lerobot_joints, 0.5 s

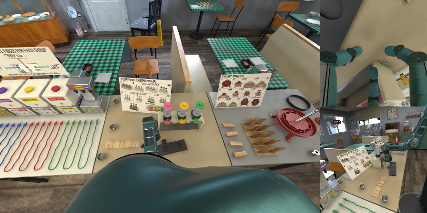R joints 18 10 80 -8 -110 -10, 420 -128 64, 31 -11 -94, 94 -12 32, 49, tips 0 -33 152, 29 17 152, -28 16 152. Torso joints 839. Base. Head -25 55. Camera 96 -31 923, 52 -24 -82, -42 -91 0
{"j1.pos": 18.2, "j2.pos": 9.6, "j3.pos": 79.9, "j4.pos": -7.6, "j5.pos": -109.7, "j6.pos": -10.2, "grip.pos": 33, "thumb_x.pos": 0.0, "thumb_y.pos": -33.2, "thumb_z.pos": 152.4, "index_x.pos": 28.7, "index_y.pos": 16.5, "index_z.pos": 152.2, "middle_x.pos": -28.2, "middle_y.pos": 16.3, "middle_z.pos": 152.4, "t1.pos": 838.6, "forward.pos": 0.0, "left.pos": 0.0, "turn_left.pos": 0.0, "pan.pos": -25.1, "tilt.pos": 54.9}

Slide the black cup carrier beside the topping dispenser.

{"j1.pos": 25.3, "j2.pos": 10.8, "j3.pos": 77.4, "j4.pos": 2.4, "j5.pos": -111.1, "j6.pos": 3.0, "grip.pos": 34, "thumb_x.pos": 0.0, "thumb_y.pos": -32.4, "thumb_z.pos": 152.3, "index_x.pos": 29.0, "index_y.pos": 16.2, "index_z.pos": 152.2, "middle_x.pos": -29.2, "middle_y.pos": 17.3, "middle_z.pos": 152.4, "t1.pos": 838.6, "forward.pos": 0.0, "left.pos": 0.0, "turn_left.pos": 0.0, "pan.pos": -25.1, "tilt.pos": 54.9}
